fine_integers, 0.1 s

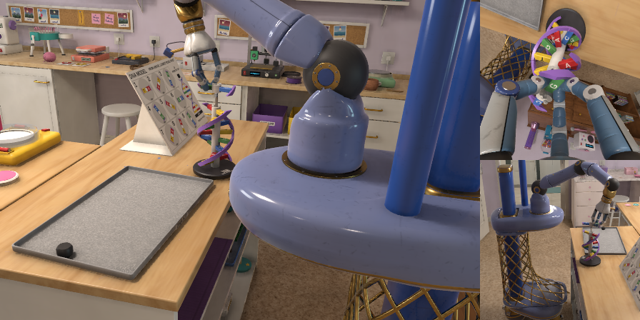R 396 -391 1024, -31 8 -95, -25 -97 0, 6, tips 0 -23 146, 5 2 146, -6 2 146. Base. Camera 84 736 1270, 17 -91 -38, -98 -20 4
39569,-39074,102382,-30351,3774,5012,647,0,-2267,14616,469,204,14593,-563,187,14615,0,0,0

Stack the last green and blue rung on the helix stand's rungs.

39545,-39170,101958,-30313,3767,5043,1202,0,-702,13957,-1546,-886,13158,1463,-901,13103,0,-2,0
